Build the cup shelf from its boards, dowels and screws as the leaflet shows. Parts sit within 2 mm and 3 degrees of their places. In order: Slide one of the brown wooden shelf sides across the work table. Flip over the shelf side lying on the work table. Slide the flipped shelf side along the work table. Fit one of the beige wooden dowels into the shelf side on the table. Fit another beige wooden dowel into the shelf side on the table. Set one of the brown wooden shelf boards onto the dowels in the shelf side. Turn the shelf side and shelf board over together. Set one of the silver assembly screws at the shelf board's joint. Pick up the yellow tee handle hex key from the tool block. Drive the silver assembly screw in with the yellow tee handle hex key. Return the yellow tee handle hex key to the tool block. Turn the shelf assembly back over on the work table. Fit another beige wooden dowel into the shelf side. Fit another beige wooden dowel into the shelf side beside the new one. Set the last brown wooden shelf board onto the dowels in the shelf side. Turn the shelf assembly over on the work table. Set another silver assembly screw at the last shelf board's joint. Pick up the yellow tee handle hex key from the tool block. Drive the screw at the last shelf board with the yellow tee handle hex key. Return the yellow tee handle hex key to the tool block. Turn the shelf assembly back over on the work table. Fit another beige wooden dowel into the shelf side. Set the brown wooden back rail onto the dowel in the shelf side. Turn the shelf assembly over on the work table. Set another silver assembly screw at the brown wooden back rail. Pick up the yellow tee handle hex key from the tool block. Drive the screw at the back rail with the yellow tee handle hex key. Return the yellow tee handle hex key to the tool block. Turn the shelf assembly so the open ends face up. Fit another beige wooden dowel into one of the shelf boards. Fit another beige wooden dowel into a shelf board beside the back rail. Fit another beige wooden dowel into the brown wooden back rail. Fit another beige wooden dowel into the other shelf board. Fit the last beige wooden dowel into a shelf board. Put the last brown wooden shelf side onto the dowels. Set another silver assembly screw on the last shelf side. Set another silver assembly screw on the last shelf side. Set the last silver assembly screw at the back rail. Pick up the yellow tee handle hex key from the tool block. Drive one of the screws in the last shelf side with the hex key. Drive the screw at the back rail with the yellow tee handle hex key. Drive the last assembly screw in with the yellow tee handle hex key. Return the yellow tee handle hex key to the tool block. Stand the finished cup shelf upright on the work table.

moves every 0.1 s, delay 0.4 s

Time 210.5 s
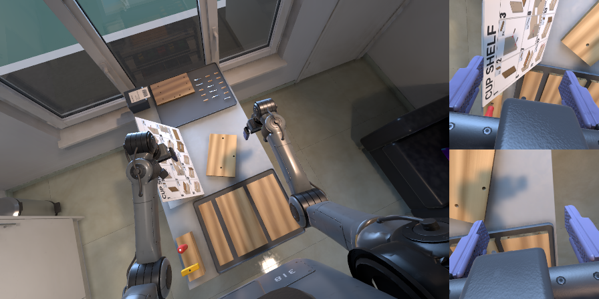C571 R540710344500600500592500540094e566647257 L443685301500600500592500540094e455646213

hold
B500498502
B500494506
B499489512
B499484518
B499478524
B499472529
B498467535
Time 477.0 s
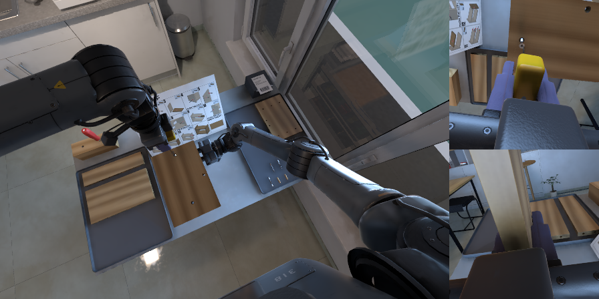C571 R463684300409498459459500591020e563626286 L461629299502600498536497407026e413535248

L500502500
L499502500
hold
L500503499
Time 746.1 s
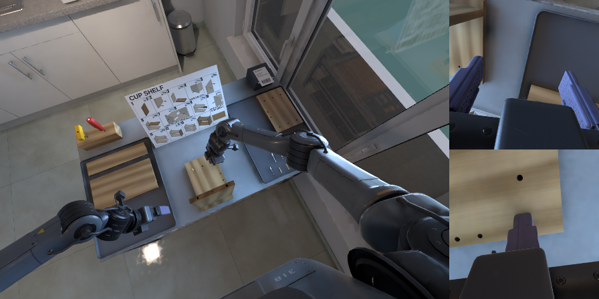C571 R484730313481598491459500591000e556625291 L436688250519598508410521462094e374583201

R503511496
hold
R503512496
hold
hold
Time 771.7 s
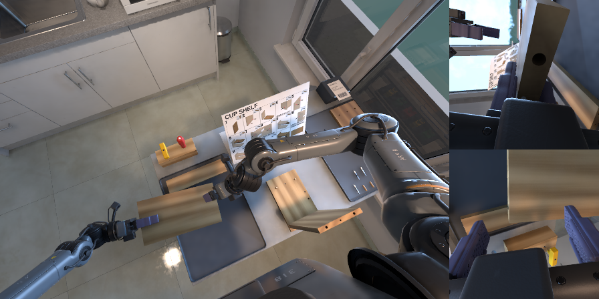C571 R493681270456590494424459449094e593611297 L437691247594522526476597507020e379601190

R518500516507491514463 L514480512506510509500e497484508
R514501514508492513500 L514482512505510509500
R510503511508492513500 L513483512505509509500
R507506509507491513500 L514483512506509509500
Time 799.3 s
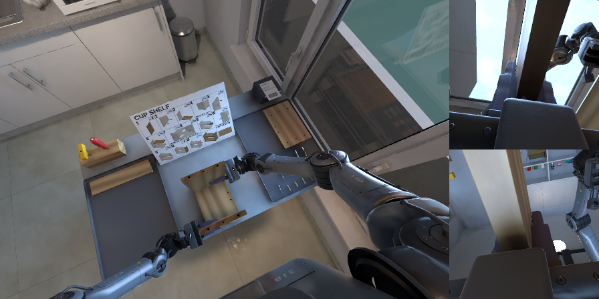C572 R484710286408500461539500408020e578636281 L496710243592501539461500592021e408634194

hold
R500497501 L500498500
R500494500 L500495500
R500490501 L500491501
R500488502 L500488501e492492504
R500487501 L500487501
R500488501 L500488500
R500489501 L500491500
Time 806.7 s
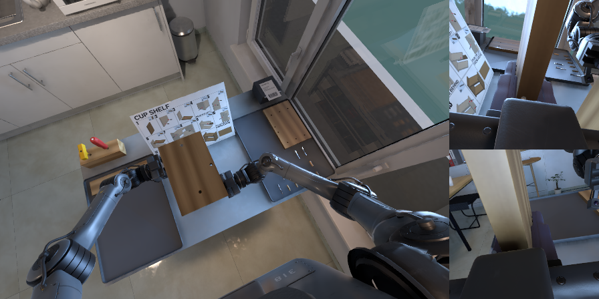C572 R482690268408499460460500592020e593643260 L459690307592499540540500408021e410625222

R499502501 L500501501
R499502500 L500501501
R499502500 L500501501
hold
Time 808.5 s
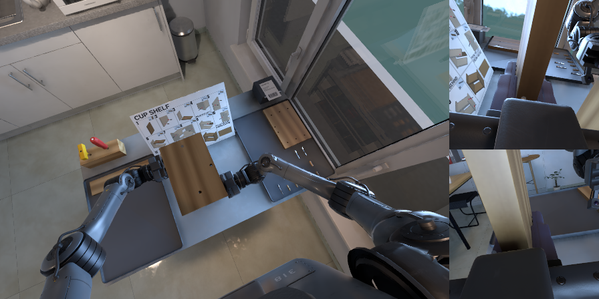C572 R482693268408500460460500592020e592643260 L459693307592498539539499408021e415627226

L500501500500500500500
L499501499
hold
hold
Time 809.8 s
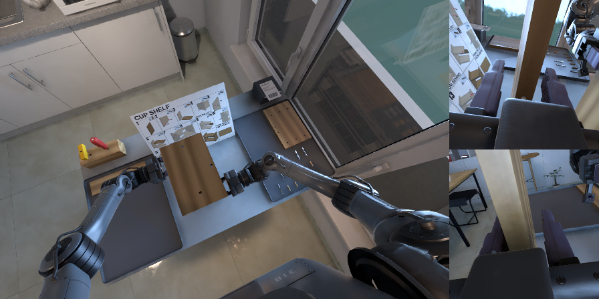C572 R488694271408502461461500592042e596642261 L454693305592498539539500408048e414626225

R524502510496505490500 L478500495490493503500
R519503508496506488500 L479500497488491504500
R517503508495507487500 L481499497487491505500
R517502509494508486500 L482498498487491505500
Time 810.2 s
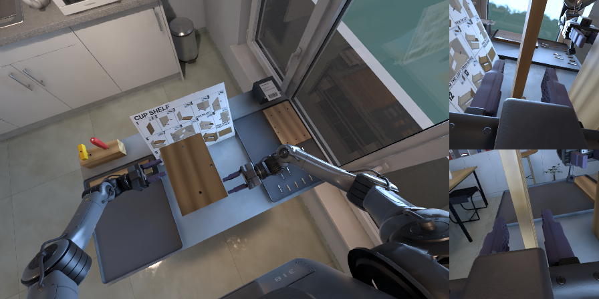C572 R504694278408504461461502592042e605637264 L438693298591500542542498409048e408624222

R516502509495508485500 L482498499487490505500
R517503508495507485500 L482499498487490505500
R517503507494507486500 L482499497487490504500
R517503507494508485500 L482499498488490504500
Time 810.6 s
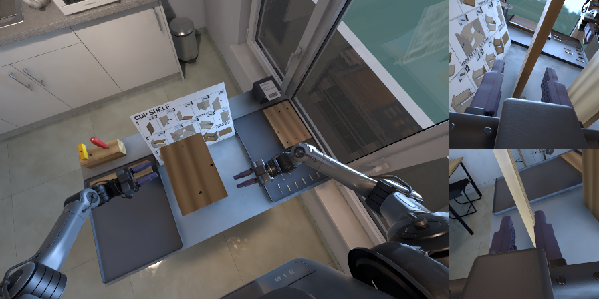C572 R514695282407518469471515595026e615633258 L429693296585514551553485417048e397621210

R517503507495508485500 L482499498488491504500
R518502507495507486500 L482499498487491505500
R518502507494507486500 L481499498487490505500
R518503506494507485500 L482501497487490504500
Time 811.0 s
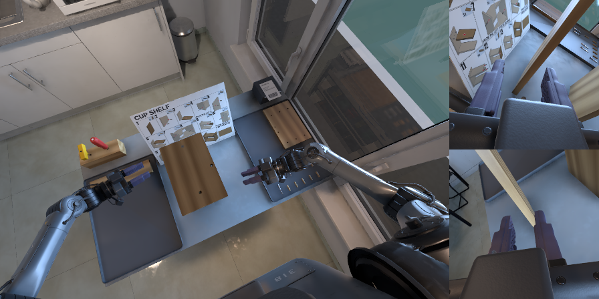C572 R521696286410537477487528595026e623629252 L421693295574531559566474430048e391618197

R518505505495507485500 L483503498487490504500
R517506506495506487500 L485503499489492504500
R510504503497504492500 L491502499494496503500
hold
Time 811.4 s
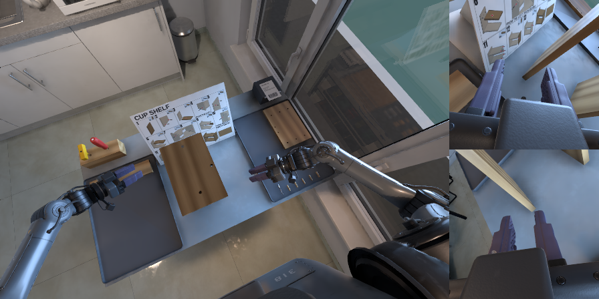C572 R529697289418555483506537593026e629624250 L412692295562548562578467447048e388615190

R500500499
hold
R502501501500500499500 L498500501499499500500
R508506502497503494500 L491503500493495502500
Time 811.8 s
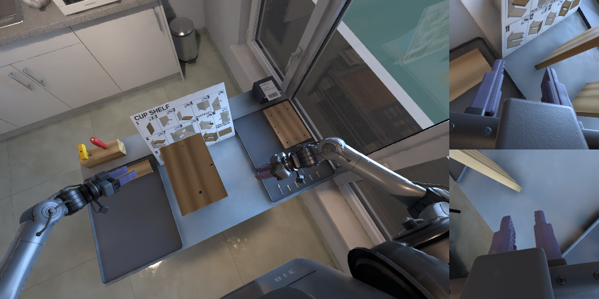C572 R536699291428568486521541589026e632621251 L406693294553560560585464461048e386612188

R514510504495506489500 L485505499488491504500
R518511506495507486500 L483504499487490505500
R520512506495507485500 L483505498487490505500
R520512506495507485500 L481505497487490505500
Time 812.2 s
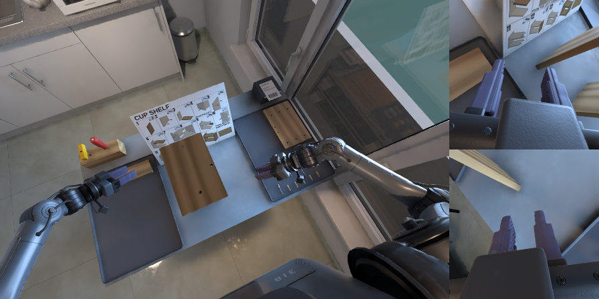C572 R536699291429569486522541589026e632621251 L406694294552561560585464462048e386612188

R520512506494507485500 L480505497486490505500
R520512506494507485500 L482505497487490504500
R520512506494507485500 L484504498488491504500
R520512504494507485500 L483504497487491505500
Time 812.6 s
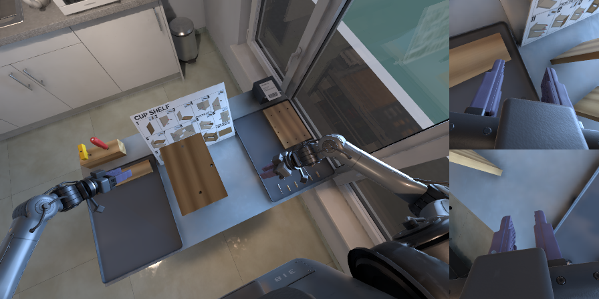C572 R544704293442580487539542582026e632620253 L399696293539575553592465482048e385610190

R520511505495507485500 L482504498486490505500
R520511505495507485500 L482504498486490504500
R520511505494507485500 L482504498486490505500
R519511504494507485500e488500520 L481503497486490505500
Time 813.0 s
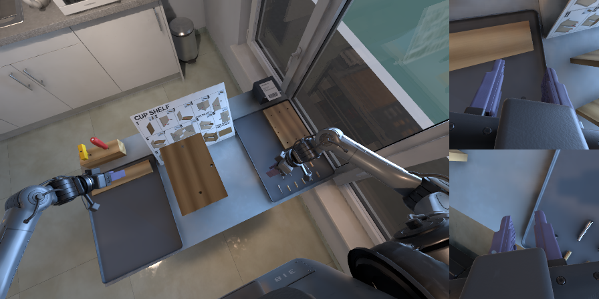C572 R553710295460590484556538573026e629621258 L391698292526587542595470503048e385609195

R519510505494507485500e489496524 L482503497487491505500
R521511506494507485500e487498523 L485502497489492504500
R520513505495507486500e484500521 L488502497490493503500
R520515505495507486500e482500520 L491502497493495503500
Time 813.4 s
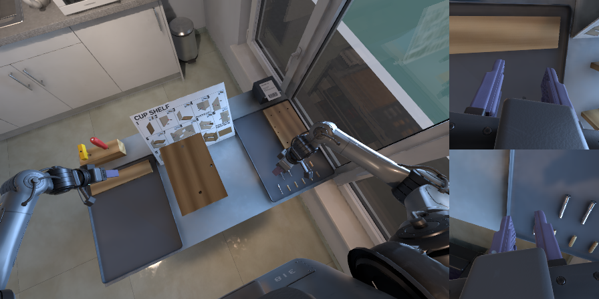C572 R562715297479596479572529563026e625623264 L382700291514595526595480523048e386608205

R521517506495506487500e480501520 L495501500496497502500
R520520506495506488500e478502520 L498501499
R519522505496505488500e476501520
R515520504497504491500
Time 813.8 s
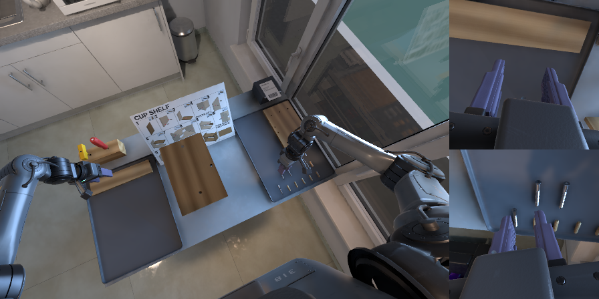C572 R571720300498596472584517552026e619622274 L375701289506599510592490538048e390606217

R512517503498503494500e481502511
R508513502499501496500
R503510502500500498500
R501507501
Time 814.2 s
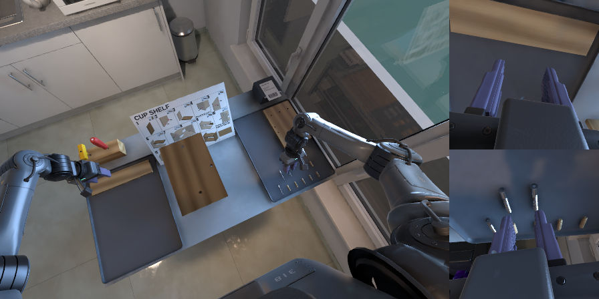C572 R580729302513592464590504543026e609622283 L374701289504600507591493541048e391606219

R500504500
hold
hold
hold
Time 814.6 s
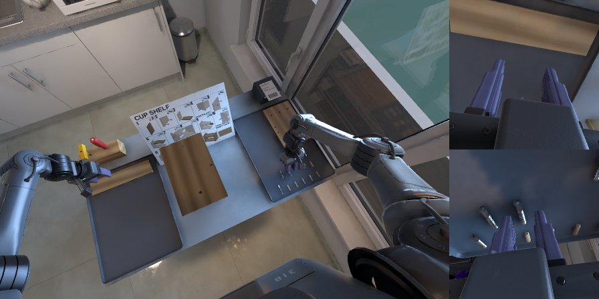C572 R583735303518591462591499541026e602624286 L374701289504600507591493541048e391606219

R500501500500501500500
R499502500
R498503499
R498503499500500501500
R499503500
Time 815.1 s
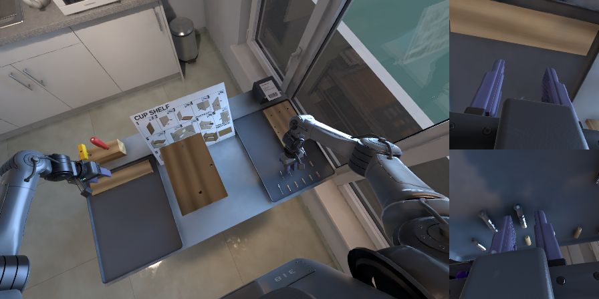C572 R583736303518591462591499541026e602624286 L374701289504600507591493541048e391606219

R500502500
R499501500
hold
R500501500
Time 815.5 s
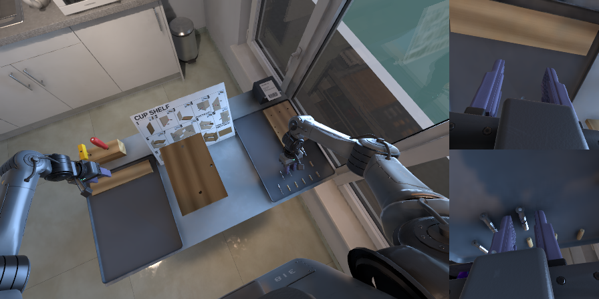C572 R583738303517591462592499540026e601625286 L374701289504600507591493541048e391606219

R500501500
R499501500
R499502500
R500500500
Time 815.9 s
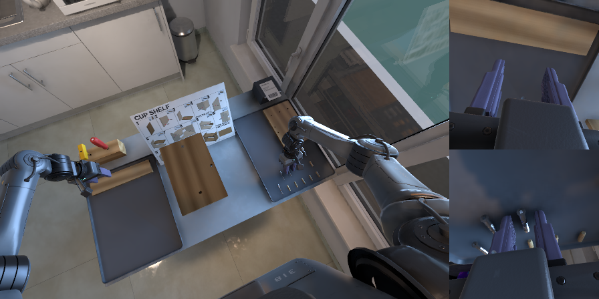C572 R583738303517591462592500540026e600625286 L374701289504600507591493541048e391606219

hold
hold
hold
hold
hold
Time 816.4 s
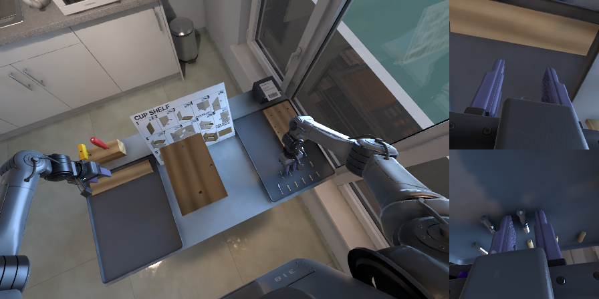C572 R583738303517591462592500540026e600625286 L374701289504600507591493541048e391606219

R499500500500500500494
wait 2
R500500500
R500500500499501500494
hold
R500500500500500500495
hold
R501500499500500500497
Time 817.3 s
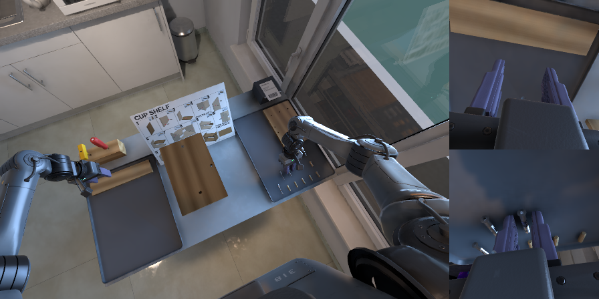C572 R582738303517591462592500540020e600625286 L374701289504600507591493541048e391606219

hold
R500500500
hold
R500500500500500500497
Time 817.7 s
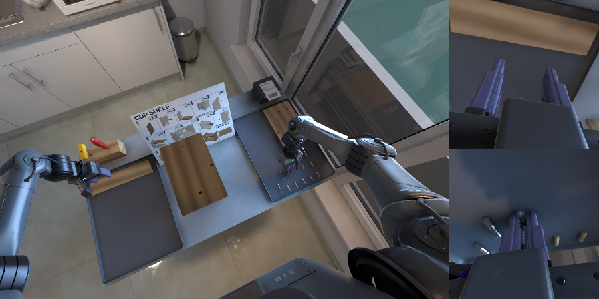C572 R582738303517591461592500540008e599625286 L374701289504600507591493541048e391606219

R500500500500500500504
hold
hold
hold
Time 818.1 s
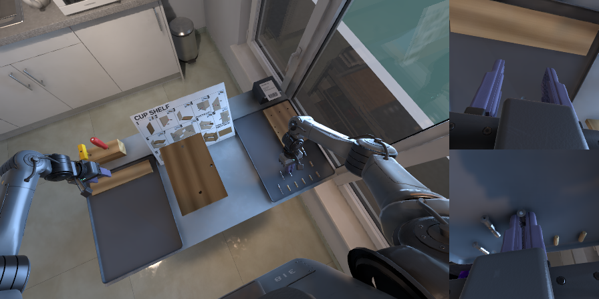C572 R582738303517591461592500539006e600625286 L374701289504600507591493541048e391606219

hold
R500496500
R499491500
R497485500501498502500
R493480500502496505500
